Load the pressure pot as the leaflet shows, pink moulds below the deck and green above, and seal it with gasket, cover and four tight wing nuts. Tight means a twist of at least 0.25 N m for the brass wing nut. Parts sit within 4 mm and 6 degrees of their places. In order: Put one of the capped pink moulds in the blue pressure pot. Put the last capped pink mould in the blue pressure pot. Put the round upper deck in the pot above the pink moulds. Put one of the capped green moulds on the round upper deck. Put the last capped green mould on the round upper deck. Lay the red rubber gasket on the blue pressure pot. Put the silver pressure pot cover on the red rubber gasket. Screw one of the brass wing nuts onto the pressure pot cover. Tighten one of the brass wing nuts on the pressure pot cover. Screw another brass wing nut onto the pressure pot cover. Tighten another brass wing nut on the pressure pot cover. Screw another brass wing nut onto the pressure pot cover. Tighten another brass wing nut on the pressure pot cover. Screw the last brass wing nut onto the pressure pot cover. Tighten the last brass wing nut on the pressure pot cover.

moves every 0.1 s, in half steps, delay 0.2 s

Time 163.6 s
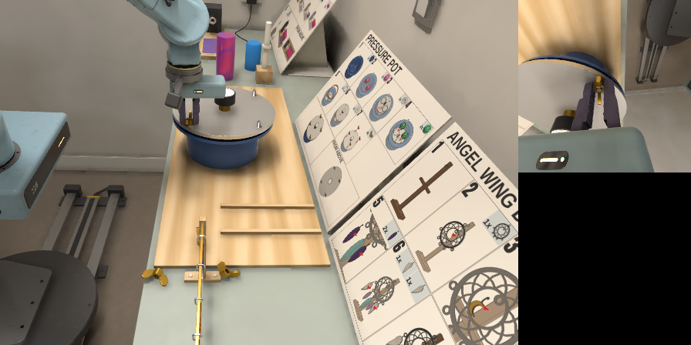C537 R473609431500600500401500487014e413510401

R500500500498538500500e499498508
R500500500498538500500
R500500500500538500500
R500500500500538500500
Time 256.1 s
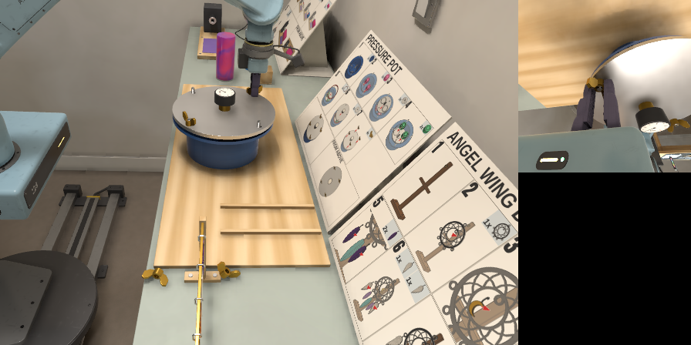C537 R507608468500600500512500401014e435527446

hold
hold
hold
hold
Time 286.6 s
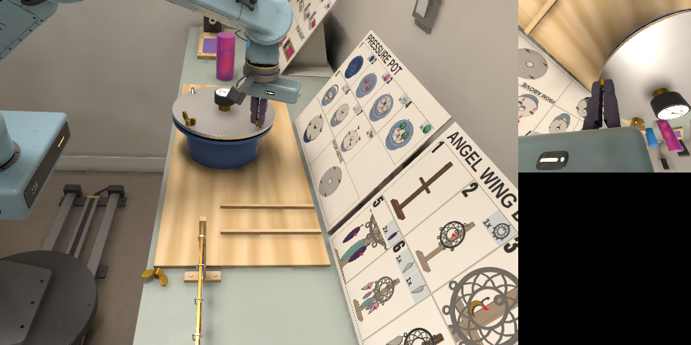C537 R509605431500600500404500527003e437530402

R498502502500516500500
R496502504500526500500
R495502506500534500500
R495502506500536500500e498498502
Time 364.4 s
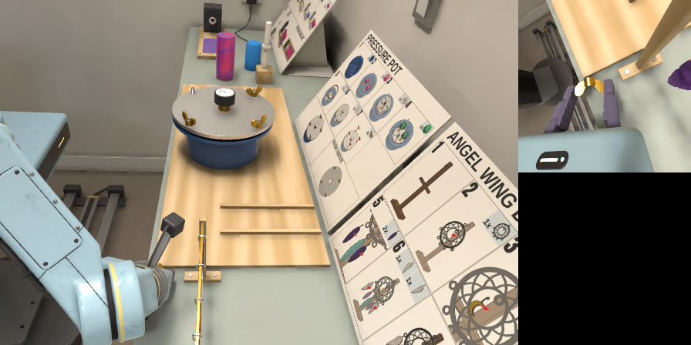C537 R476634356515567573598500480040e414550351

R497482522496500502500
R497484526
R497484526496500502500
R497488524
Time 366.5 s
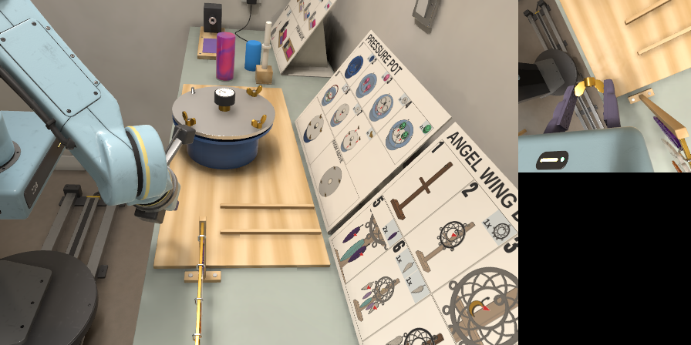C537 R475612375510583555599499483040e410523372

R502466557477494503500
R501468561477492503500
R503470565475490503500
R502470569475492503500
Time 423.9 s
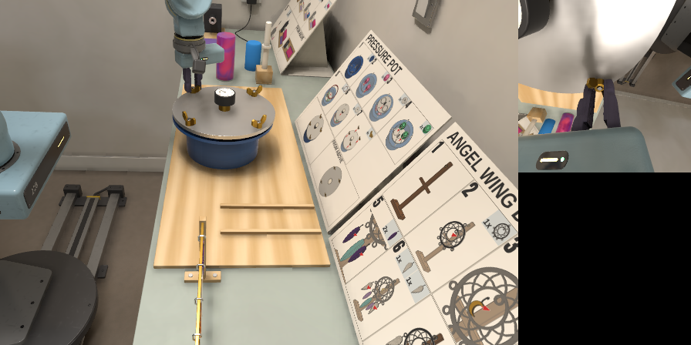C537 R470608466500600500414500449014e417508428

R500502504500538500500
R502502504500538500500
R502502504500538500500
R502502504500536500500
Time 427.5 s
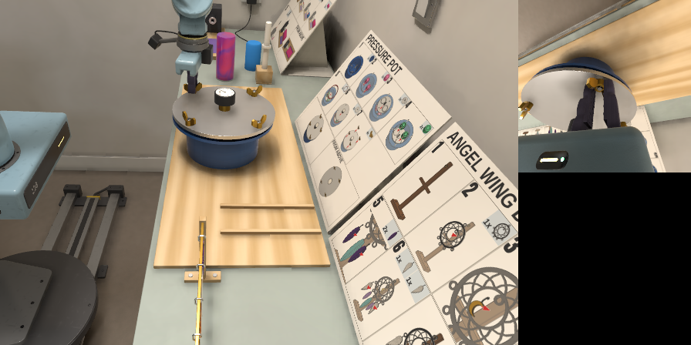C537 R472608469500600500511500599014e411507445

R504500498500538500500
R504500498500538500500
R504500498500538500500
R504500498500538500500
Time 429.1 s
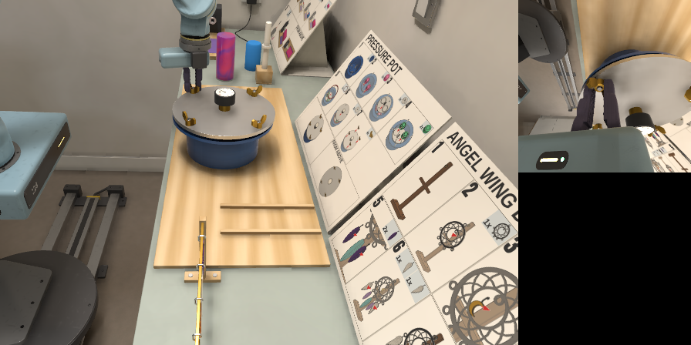C537 R473608468500600500594500535014e409508453

R500500498500536500500
R500500498500538500500
R500500498500538500500
R500500498500538500500
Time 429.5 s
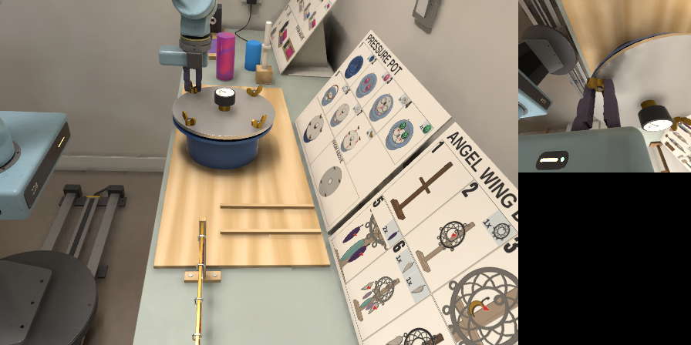C537 R473608467500600500600500504014e409508455

R500500498500538500500
R500500498500536500500
R498500498500538500500
R498500498500538500500
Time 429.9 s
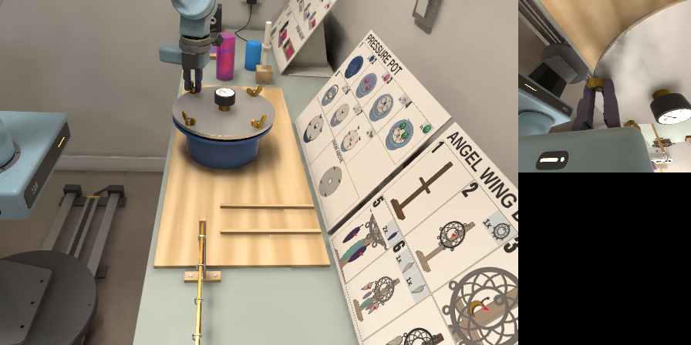C537 R473608467500600500598500478014e408509457

R498500496500538500500
R500500498500536500500
R500500498500536500500
R500500498500538500500
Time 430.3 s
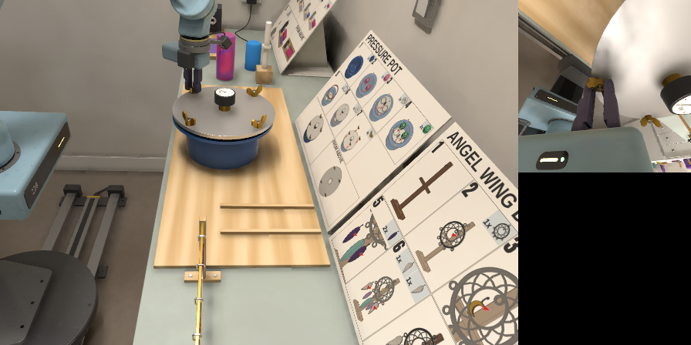C537 R473608467500600500586500449014e407509459

R500500498500538500500
R500500498500538500500
R498500500500538500500
R500500500500536500500
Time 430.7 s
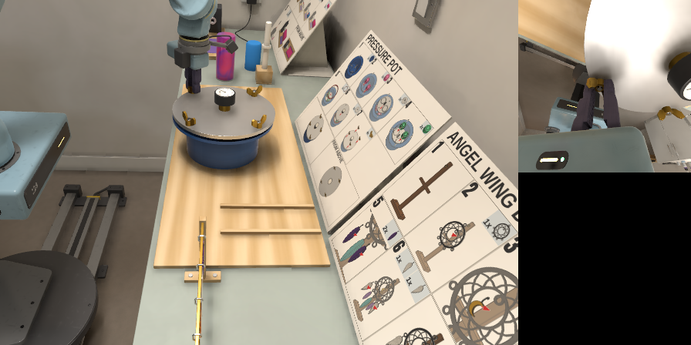C537 R473608466500600500568500427014e406510462

R500500500500536500500
R498500500500538500500
R498500500500538500500
R498500500500538500500
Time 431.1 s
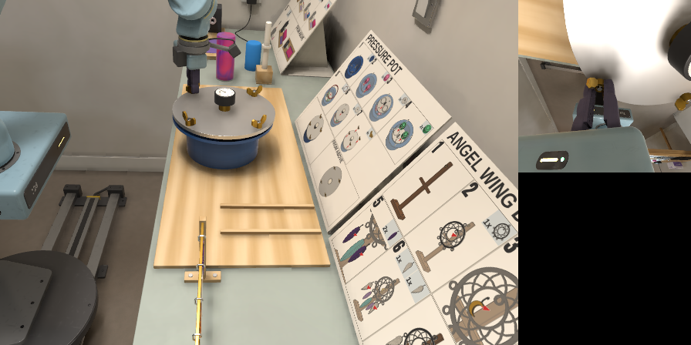C537 R472608466500600500545500411014e405510465

R498500500500536500500
R498500500500530500500
R498500500500522500500
hold
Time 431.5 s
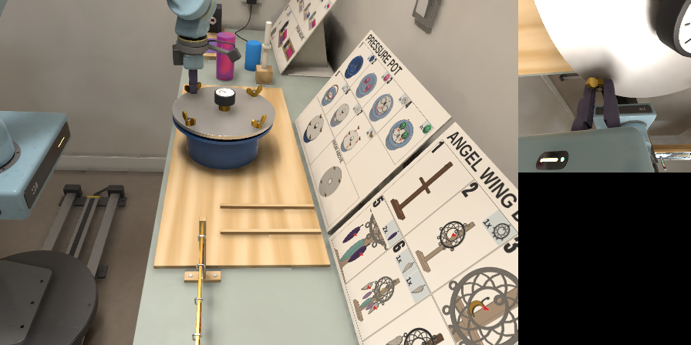C537 R472608466500600500518500402014e404511468

R500500500500504500500
hold
hold
R500500500500500500516
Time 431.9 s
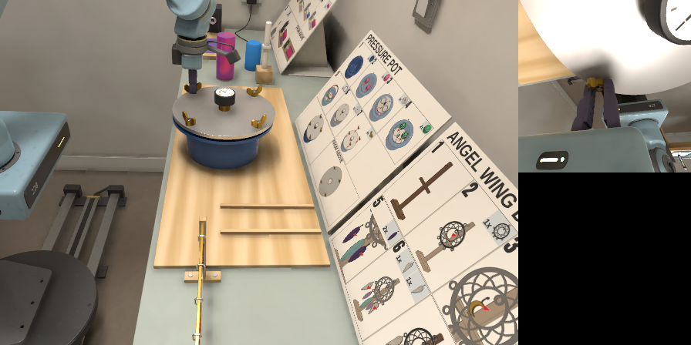C537 R472608466500600500508500400014e404512469

hold
hold
hold
hold
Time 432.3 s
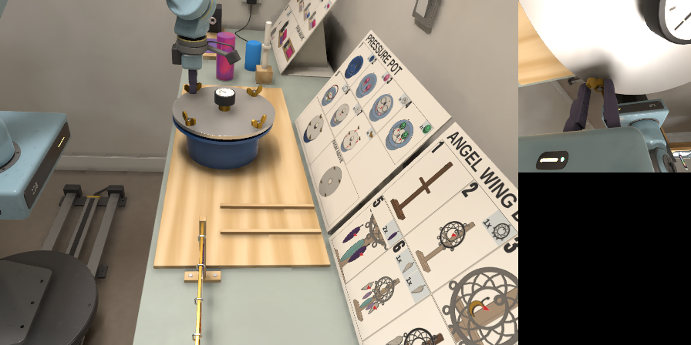C537 R472608466500600500508500400027e404512469

hold
R500496500
R500492498
R500482496
R500472496
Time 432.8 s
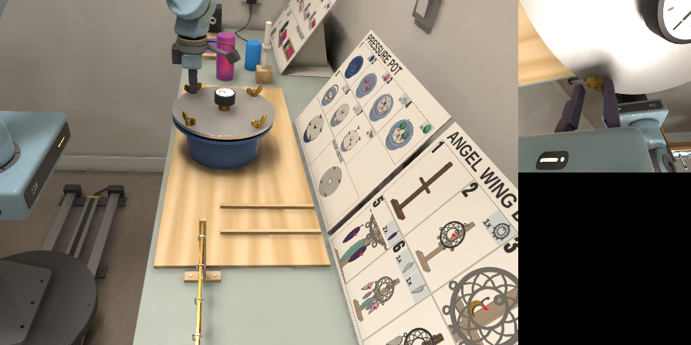C537 R472607466500600500508500400030e404512469

R500472498
R500480500500492500500
R502490498500456500500
R500498498500418500500
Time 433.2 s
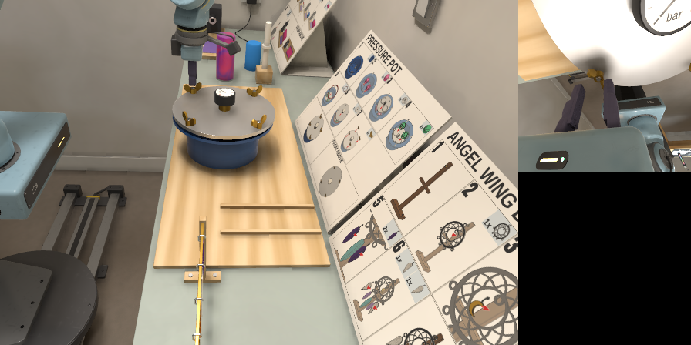C537 R472602465500600500508500400030e402510467

R500500500500400500500
R500500502500396500500
R500500500500396500500
R500500498500396500500
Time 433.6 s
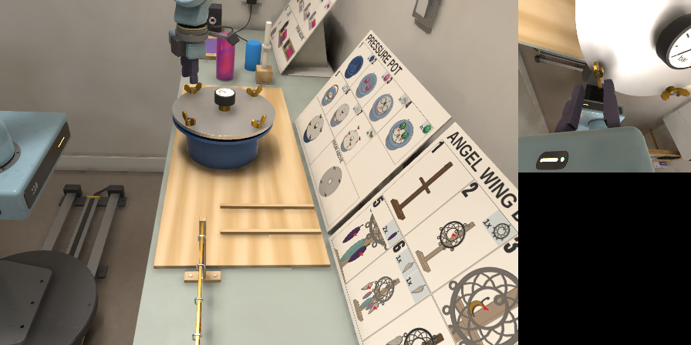C537 R472601465500600500564500423030e402507461

R500500500500398500500
R502500500500396500500
R500498500500398500500
R500500500500396500500
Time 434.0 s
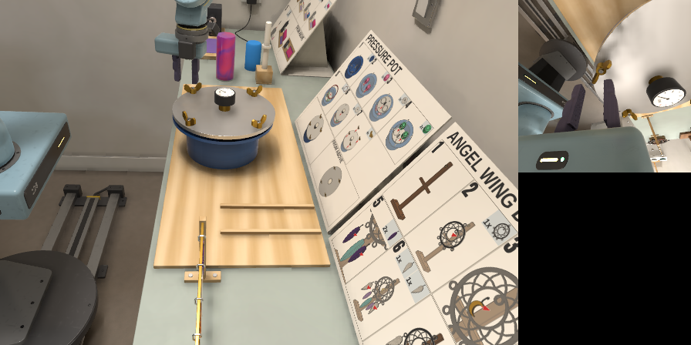C537 R472602465500600500600500491030e404506455

R500502502500396500500
R500502502500396500500
R500500500500396500500
R500500500500396500500
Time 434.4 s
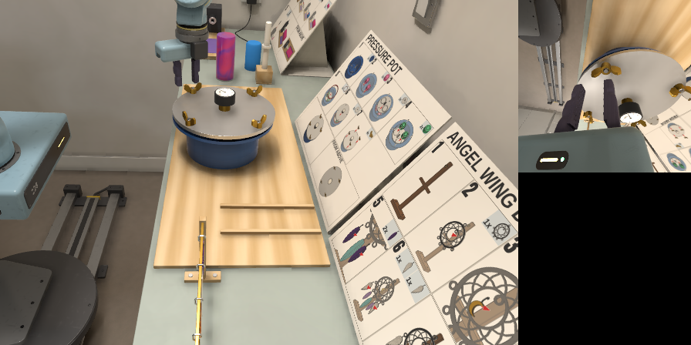C537 R472602465500600500577499564030e406505449

R500500500500398500500
R500498500500396500500
R500498500500396500500
R500500500500398498500
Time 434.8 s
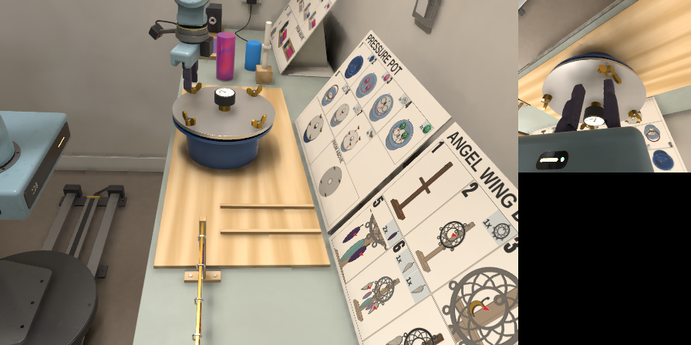C537 R472602465500600501509499600030e408505444

R500502500500396498500
R500500498500396500500
R498500500500396500500
R498500500500396500500
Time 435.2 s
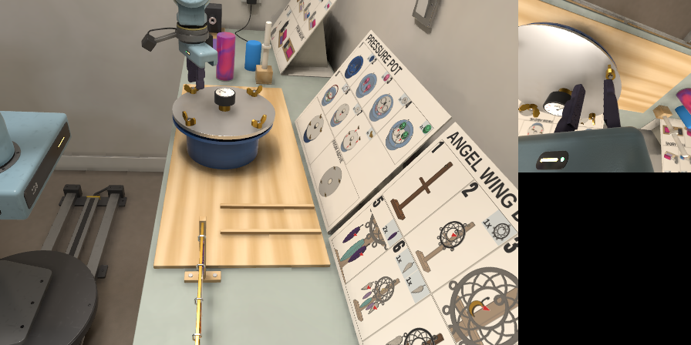C537 R472602465500600501436500577030e409505439

R500502500500396500500
R502500500500394500500
R500500500500396500500
R500500500500398500500
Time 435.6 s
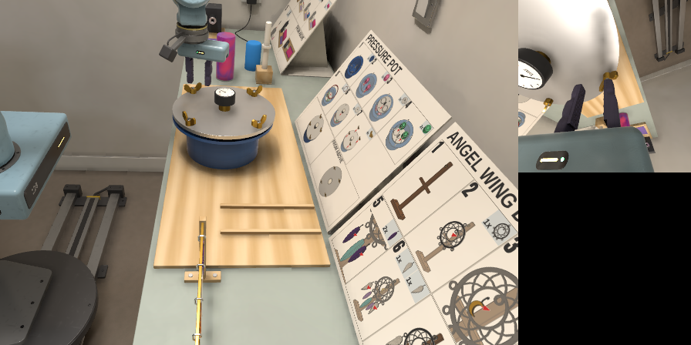C537 R472602465499600500400499509030e411505434

R500500500500396500500
R500500500500398500500
R500500500502396500500
R500502500502396500500
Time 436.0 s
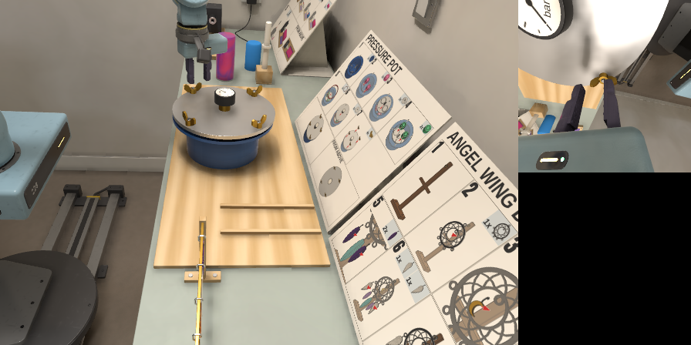C537 R472601465500600499424499435030e413506429

R500502498500396500500
R500502500500404500500
R500504500500440500500
R500508500500480500500
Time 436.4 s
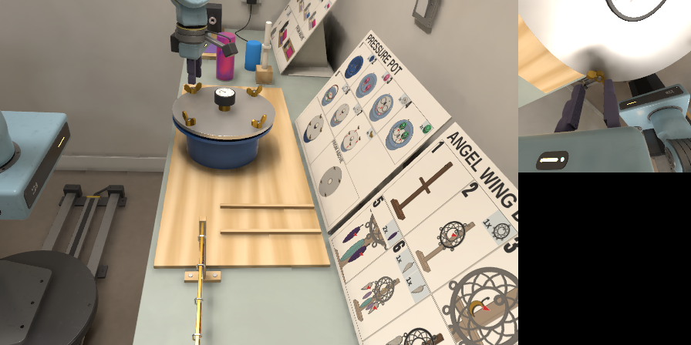C537 R472602465500600500491500400030e416508424

R500516500
R500524500
R498524502500500500500
R498520502
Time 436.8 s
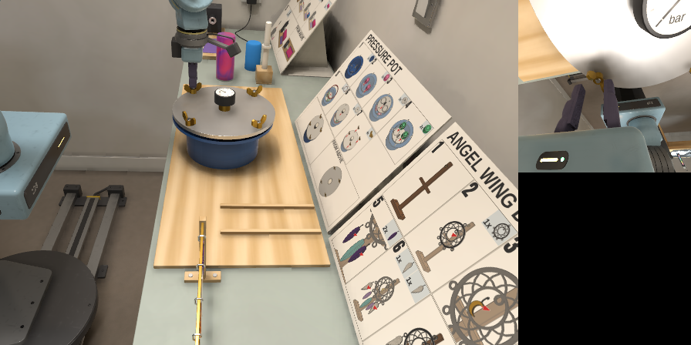C537 R472604465500600500508500400030e418509422

R500512502
R502506502
hold
hold
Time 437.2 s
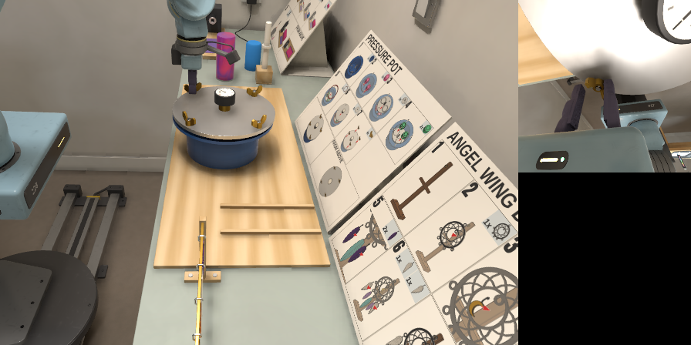C537 R472608465500600500508500400030e420511422

hold
R500500500500500500470
hold
hold
hold
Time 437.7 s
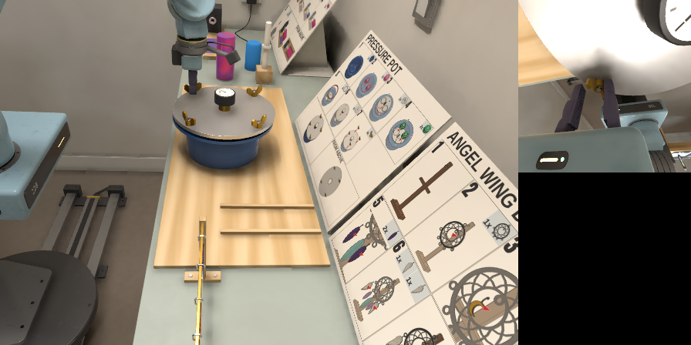C537 R472608465500600500508500400029e420511422

R500500500
hold
hold
hold
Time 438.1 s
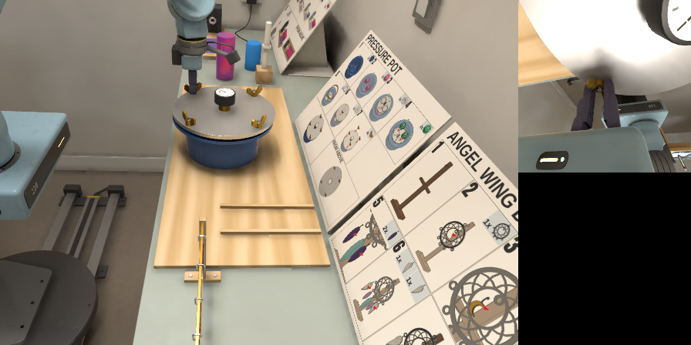C537 R472608466500600500508500400014e420511422

hold
hold
R500500498
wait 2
R500500498500508500500
R498500498500518500500
R498500498500528500500
R498500498500536500500
R498500500500540500500
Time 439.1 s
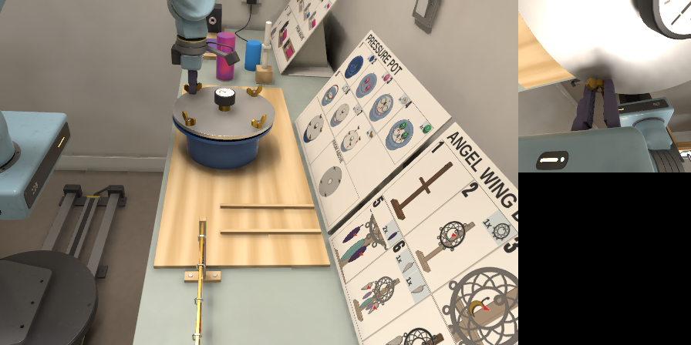C537 R472608466500600500500500400014e420511423

R498500500500540500500
R498498500500540500500
R498498500500538500500
R498498500500538500500
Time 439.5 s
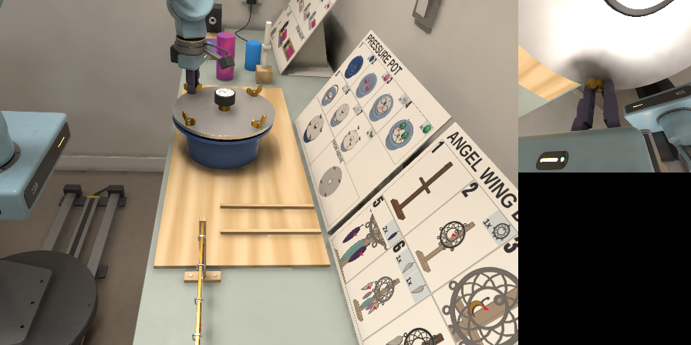C537 R471608466500600500471500404014e419510425

R498498500500540500500
R498498500500540500500
R498498500500540500500
R498500500500538500500
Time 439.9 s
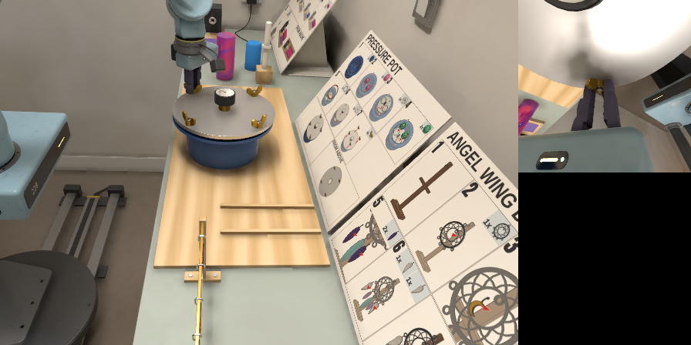C537 R471608466500600500444500417014e417509427

R498500502500538500500
R498500502500538500500
R498500502500540500500
R500498502500538500500
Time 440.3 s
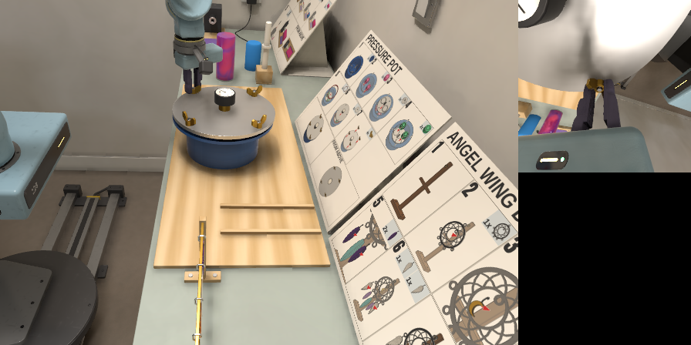C537 R470608466500600500423500437014e416508429

R500498500500538500500
R500498500500538500500
R500498500500540500500
R500498500500540500500
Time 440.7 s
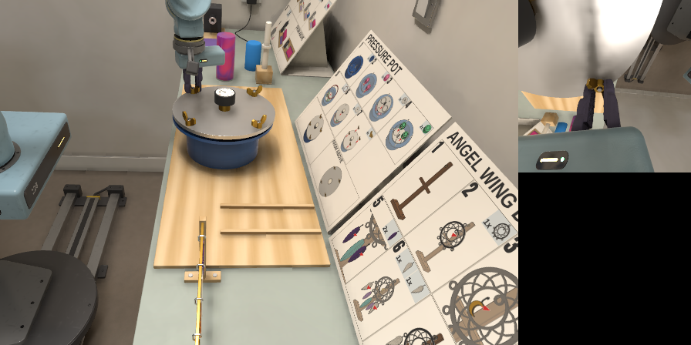C537 R470608467500600500408500462014e415508432

R500498500500538500500
R500498500500538500500
R500498500500540500500
R502498500500540500500
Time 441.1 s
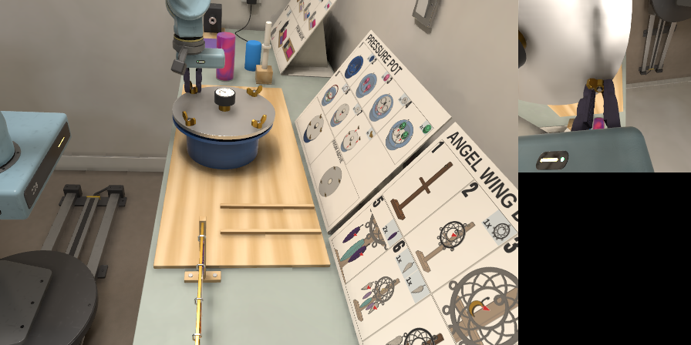C537 R470608467500600501401500486014e414507434

R502498500500538500500
R502498500500538500500
R502498500500538500500
R502498502500540500500
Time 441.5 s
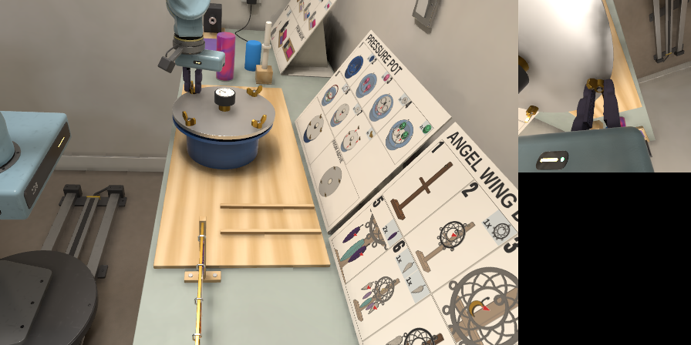C537 R470608468500600501402500519014e413507436

R502498502500540500500
R502498502500538500500
R502498500500538500500
R502498500500538500500
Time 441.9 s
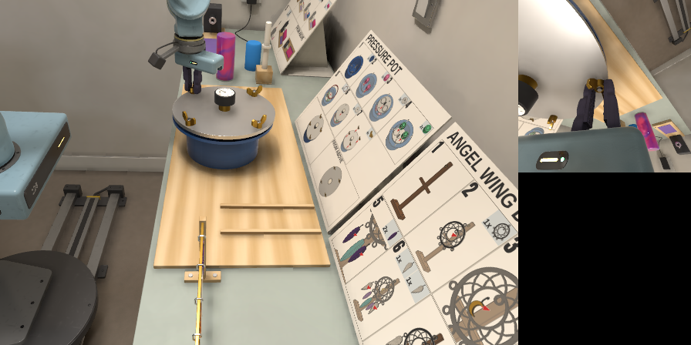C537 R470608468500600501412500547014e413507439

R502498500500538500500
R502498500500540500500
R502498500500540500500
R502498500500538502500
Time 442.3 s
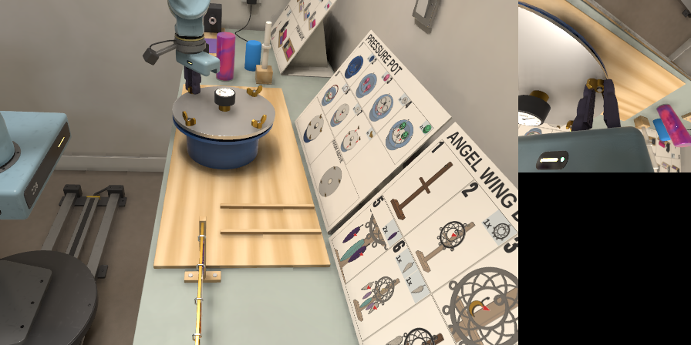C537 R470608468500600501429500571014e412507441

R502498500500538502500
R502498500500538500500
R504498500500538500500
R504498500500538500500
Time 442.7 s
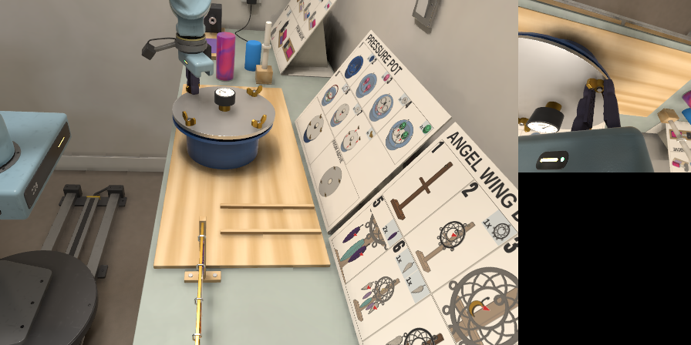C537 R471608469500600501453499588014e412507443

R504498500500540500500
R504498500498540500500
R504498500498538500500
R504498500500538500500
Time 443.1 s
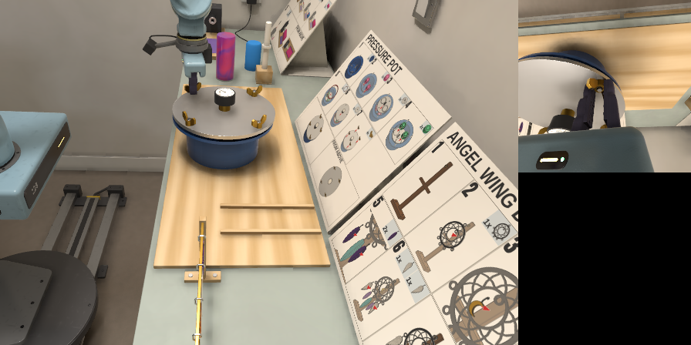C537 R471608469500600501481499598014e411507445

R504498498500538500500
R504498498500530500500
R504498498500520500500
R502498498500510498500
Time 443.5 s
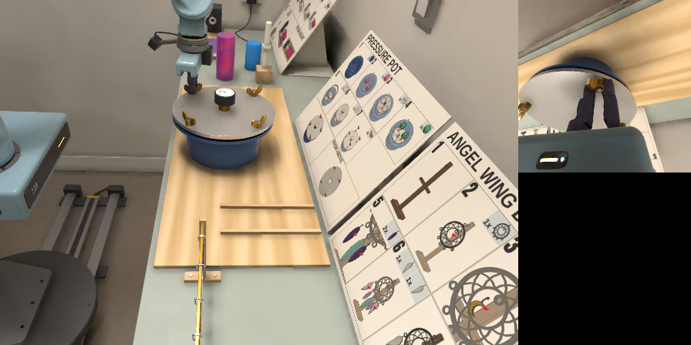C537 R472608469500600500509500600014e411507448

R502498498500504498500
hold
hold
R502498500500508500500
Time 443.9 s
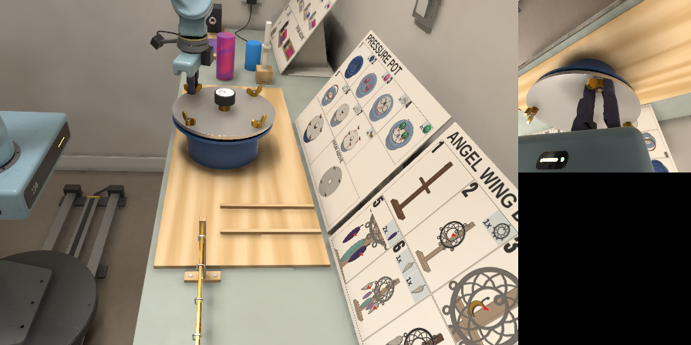C537 R472608469500600501516499599014e410507448

R502498500500518500500
R502498498500522500500
R504498498500524500500
R504498498500524500500
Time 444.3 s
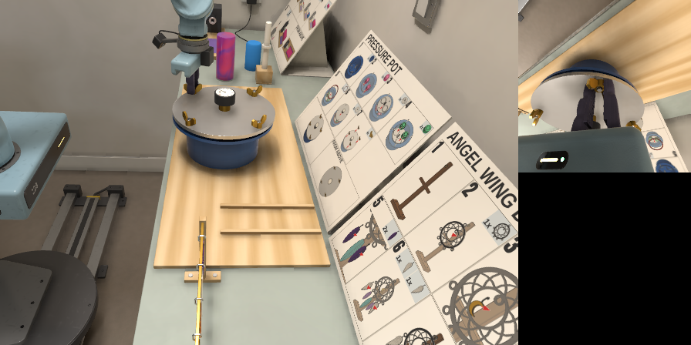C537 R472608469500600501525499597014e410507449

R504498498500524500500
R504498498500524500500
R502498498500522500500
R502498498498522500500
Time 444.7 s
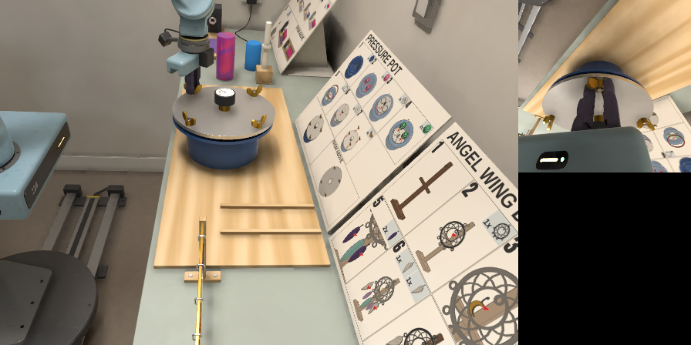C537 R472608469500600501543499590014e410508450

R502498498498524500500
R502498498500524500500
R502498498500524500500
R502498496500524500500
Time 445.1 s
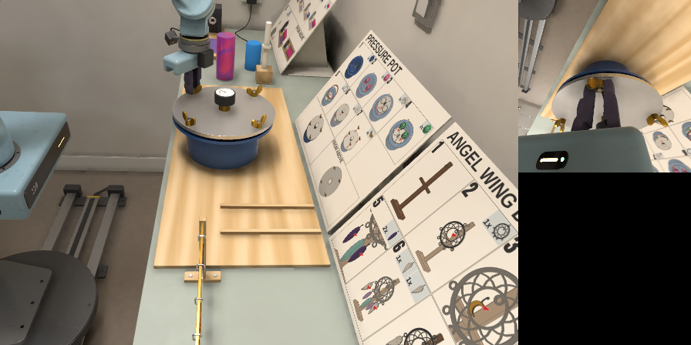C537 R473608469500600500558500581014e410508452

R502498496500524500500
R502498496500526500500
R500498498500526500500
R500498498500524500500
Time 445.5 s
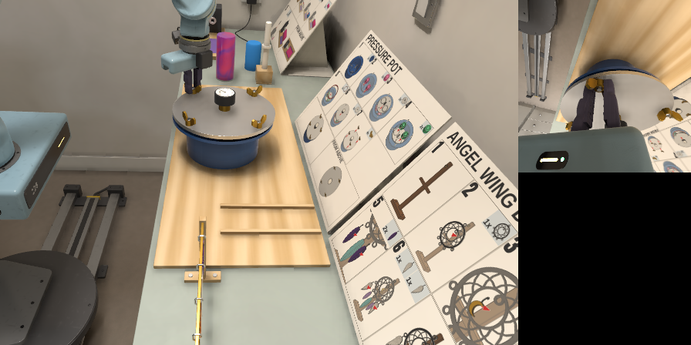C537 R473608468500600501571500570014e410508453

R500498498498524500500
R500498498498516500500
R500498498
hold
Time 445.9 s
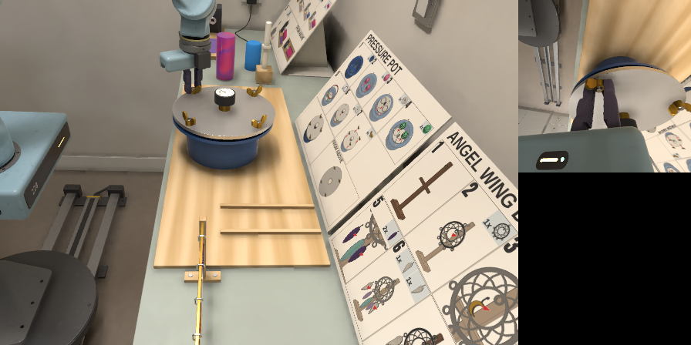C537 R473608468500600500581500559014e409508454

hold
R500498498500512500500
R500498496500520500500
R500498496500516500500
R500498498
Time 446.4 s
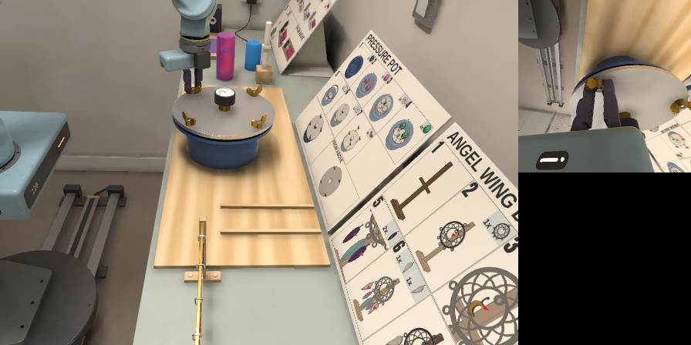C537 R473608468500600500584500555014e409508455

hold
hold
R500498498500512500500
R500498496500520500500
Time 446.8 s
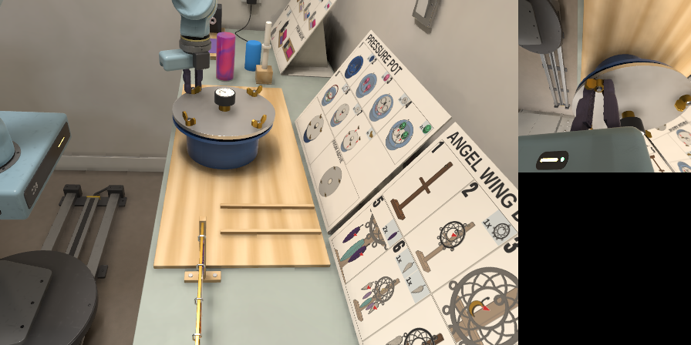C537 R473608468500600500587500550014e409508455

R500498498500516500500
hold
R500498498
hold
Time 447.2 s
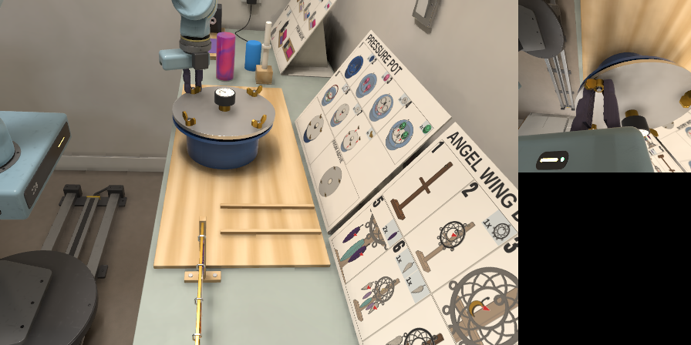C537 R473608468500600500590500543014e409509456

R500498498500504500518
hold
hold
hold
hold
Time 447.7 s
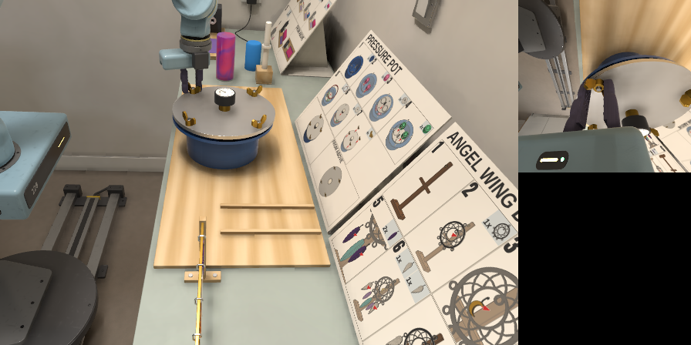C537 R473608468500600500591499541027e409509456

hold
R500496498500496500540
R504490500500490500500
R504474500498486500500
R500460502498486500500
